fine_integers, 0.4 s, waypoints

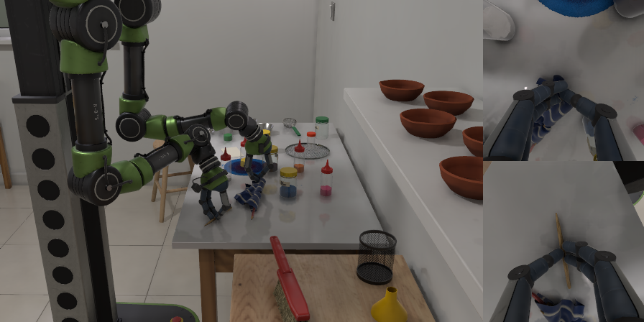R 326 -5 15, 0 0 -100, -84 54 0, 0, tips 0 -9 143, 12 7 145, -12 8 145. L 446 230 38, 1 0 -100, 96 28 1, 0, tips 0 3 141, 12 -2 143, -12 -8 145. Base. Camera 507 -1347 728, -7 93 -37, 100 7 -1
32646,-469,1511,-15085,27552,-47,0,0,-852,14348,1152,709,14513,-1151,791,14503,44591,23032,3808,18803,25143,94,0,0,308,14064,1152,-227,14268,-1151,-779,14504,0,0,0

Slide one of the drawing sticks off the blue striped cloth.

32661,-528,1392,-15097,27584,-51,0,0,-852,14448,1152,725,14542,-1151,646,14466,44579,23033,3803,18765,25177,67,0,0,-866,13402,1152,569,13869,-1152,649,13836,3,-14,1
